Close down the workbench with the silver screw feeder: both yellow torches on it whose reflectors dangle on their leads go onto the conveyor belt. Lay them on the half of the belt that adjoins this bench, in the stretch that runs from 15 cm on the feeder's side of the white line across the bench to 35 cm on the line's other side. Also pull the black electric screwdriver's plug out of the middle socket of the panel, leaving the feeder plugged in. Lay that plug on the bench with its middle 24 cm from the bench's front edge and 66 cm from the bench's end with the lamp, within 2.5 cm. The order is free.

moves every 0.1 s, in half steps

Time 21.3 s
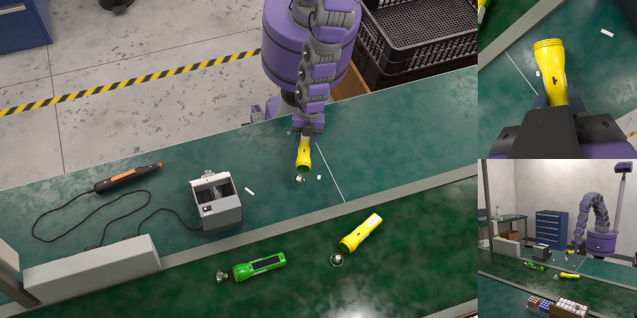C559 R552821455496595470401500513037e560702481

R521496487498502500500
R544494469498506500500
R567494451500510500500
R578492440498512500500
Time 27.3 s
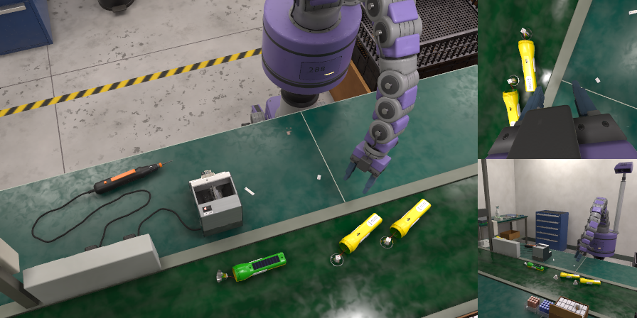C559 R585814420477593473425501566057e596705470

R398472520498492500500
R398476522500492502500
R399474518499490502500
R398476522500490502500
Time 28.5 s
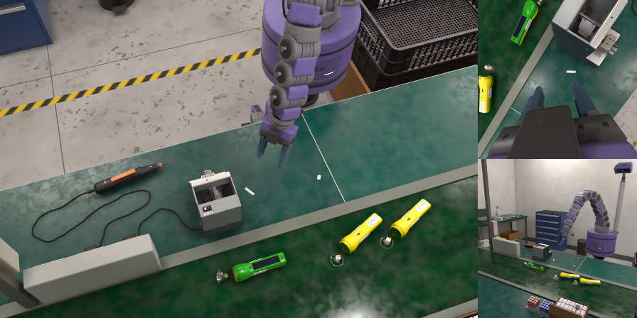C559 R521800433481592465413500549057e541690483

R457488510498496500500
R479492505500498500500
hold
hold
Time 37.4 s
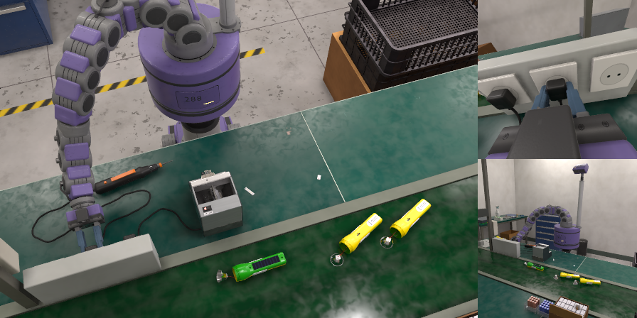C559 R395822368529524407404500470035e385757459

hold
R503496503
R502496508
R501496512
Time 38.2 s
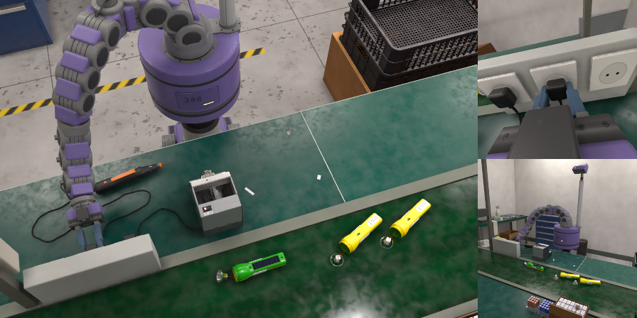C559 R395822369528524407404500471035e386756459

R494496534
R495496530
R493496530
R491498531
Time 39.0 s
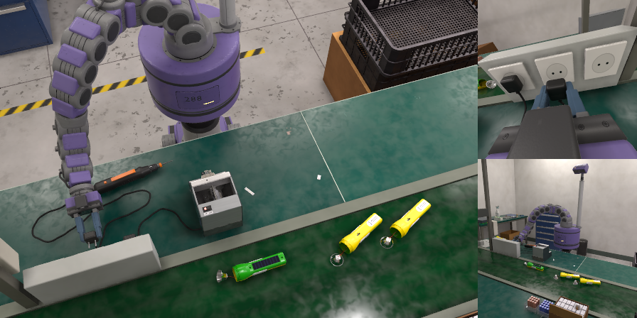C559 R392822379529524407404500470035e383754463

R501496506505504495500
R502498510510508489500
R505498511516512482500
R508502515521514476500
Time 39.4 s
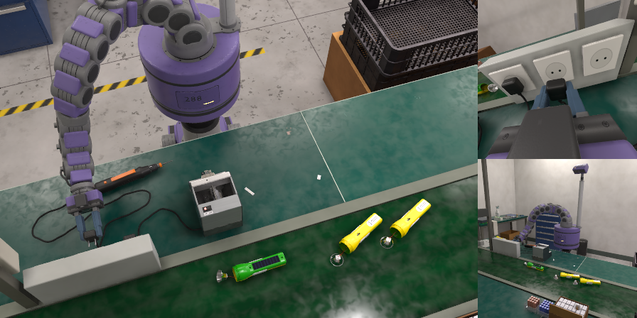C559 R392821380526526407404507475035e387751461

R508502517523516474500
R508500515522516472500
R506502517524516472500
R506502517525516474500
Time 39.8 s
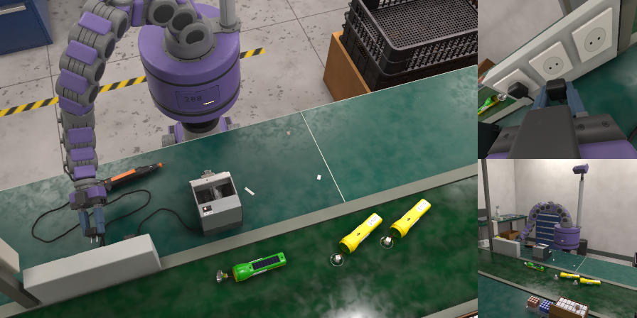C559 R394822383521537410406533491035e393744457

R508500517523516474500
R508500517523516474500e520474489
R506502517525516474500e519476491
R509502519525516474500
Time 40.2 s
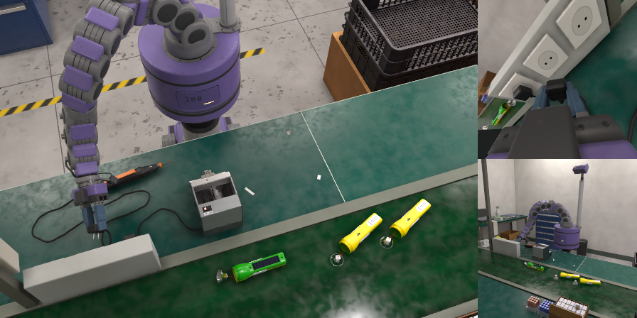C559 R395823386519548414414551509035e398737455

R509502520523516474500
R509502520522516472500
R509504520522516472500
R509506522523516474500
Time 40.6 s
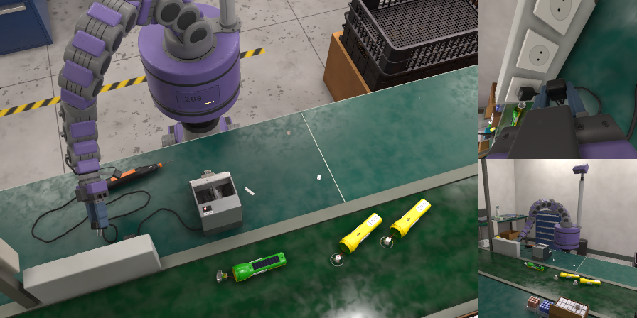C559 R396824390520557420429564528035e399732454

R510508524525516474500
R512506526523516474500
R513510528523516474500
R513514528523516474500
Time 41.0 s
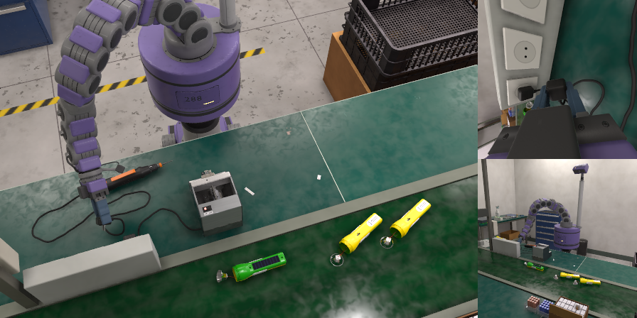C559 R399827395523566428447570548035e398729453

R510516526523514474500
R506518525519514475500
R494524520516512480500
R483528514513508485500
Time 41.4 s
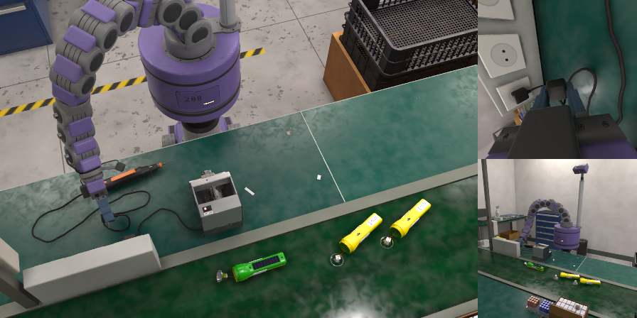C559 R399832400528571435466571562035e393731454

R470528503506504492500
R461528493
R465526492
R474518494
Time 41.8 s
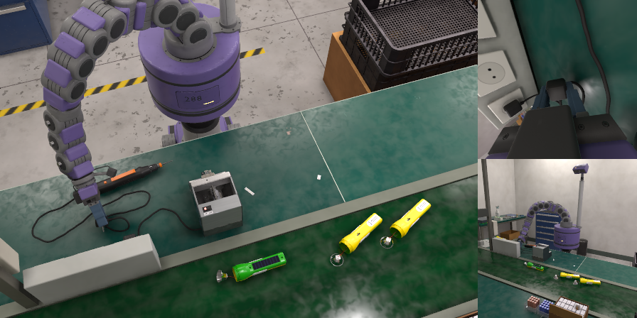C559 R392839399531572437470570565035e385738456

R483514498
R492514500
hold
R500500500
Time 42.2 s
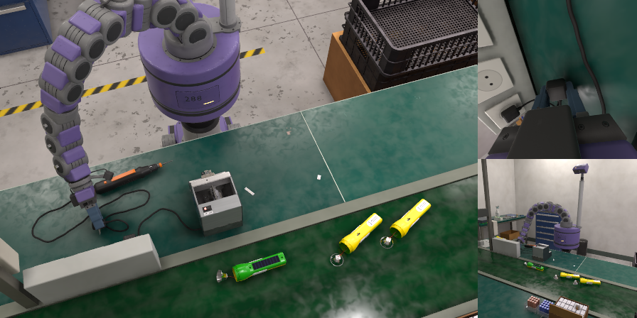C559 R390841399530571437470570565035e382741457

hold
hold
R500498502500500500500
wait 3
R500496502500500500500
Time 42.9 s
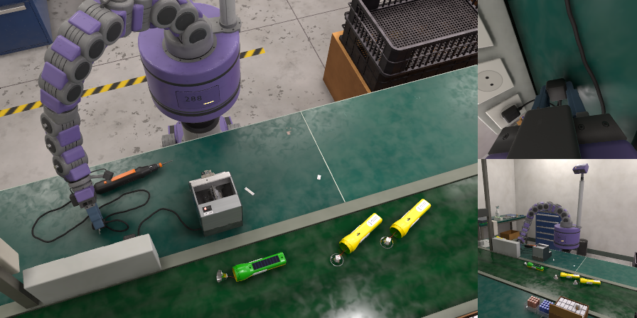C559 R390841399530571436471570565035e382742458

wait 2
R502498501
hold
R500496502500500500500
hold
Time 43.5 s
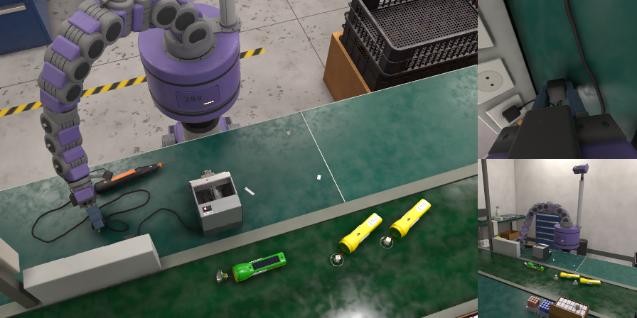C559 R389841399531571436472571565035e381742458

hold
hold
R502498501500500500514
R502498501500500500510
hold
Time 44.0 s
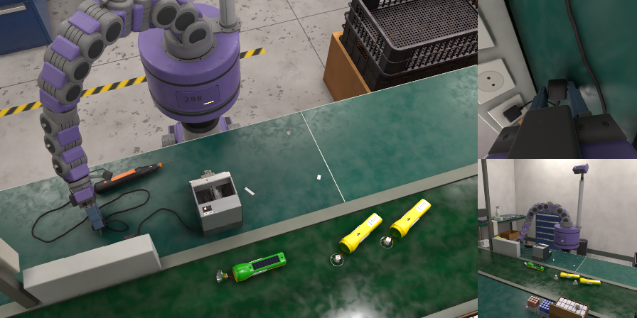C559 R390841399531570436472571565041e381741458

hold
R499502506500500502524
R501500504501500504500
R501500504501498506500
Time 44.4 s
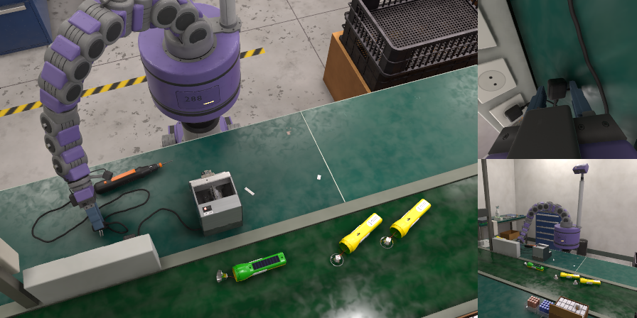C559 R390840398531570435472572564052e382741457

R497502507504498507500
R496502511
R491494523
R484478537505498503529
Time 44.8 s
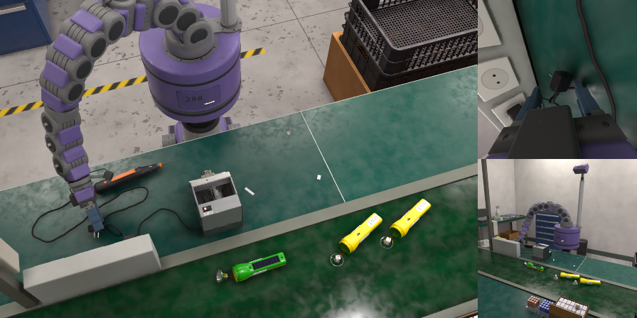C559 R390839398530570435471571564067e382739457

R484462543503496505500
R488448538502492508500
R492432537499486513500
R494418543497480515500
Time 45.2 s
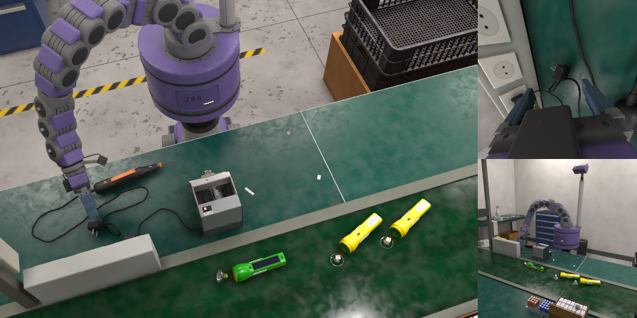C559 R386829406529572437464569563093e383728462

R492412545498478517500
R492416543498478517500
R494430534497482513500
R496450526498486509500
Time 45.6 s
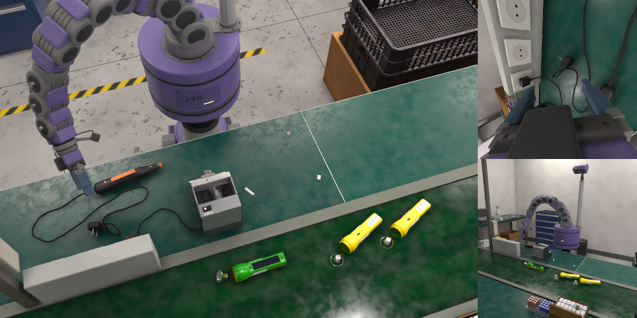C559 R385812415529575440447565555093e388711467

R498472517501492506500
R500486508
hold
hold
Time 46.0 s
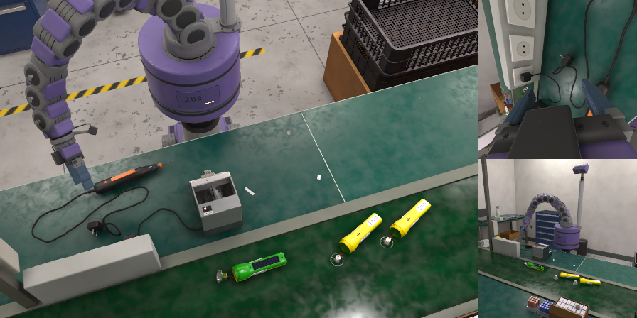C559 R384808417529576442444563554093e389708468

hold
hold
hold
hold
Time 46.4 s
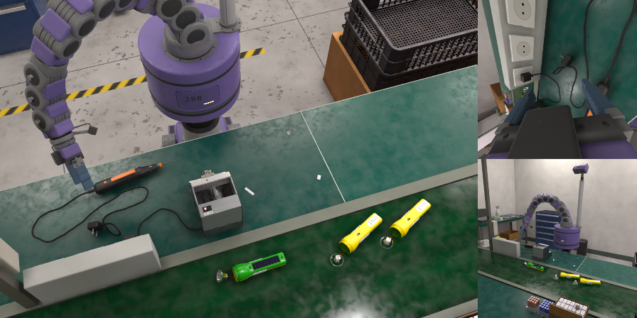C559 R384808417529576442444563554093e389708468

hold
hold
hold
hold
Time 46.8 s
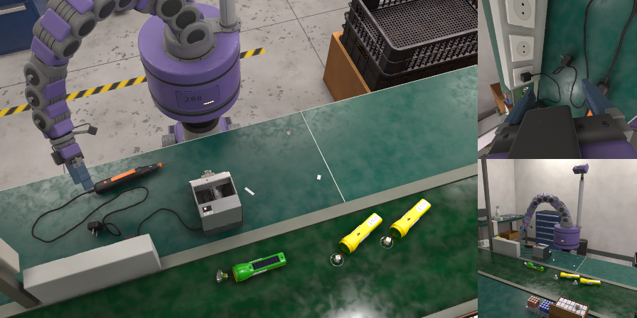C559 R384808417529576442444563554093e389708468

done
